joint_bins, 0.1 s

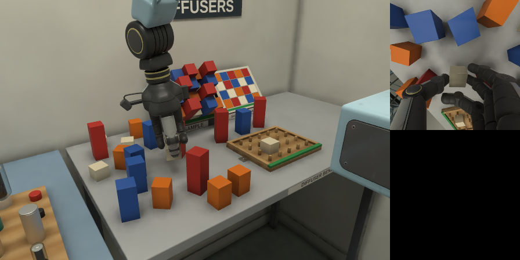R joints -33 46 -15 110 10 31 35, 625 190 947, -5 -13 -99, 92 -38 0, 32, tips 0 -24 175, 30 37 178, 0 32 181, -30 -17 149. Torso joints 655. Base. Camera 22 512 1286, 77 -50 -40, -55 -83 -2

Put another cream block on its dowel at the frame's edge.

129 123 127 130 125 131 126 29 128 128 128 128 128 128 128 128 128 128 128 128 128 128 128 128
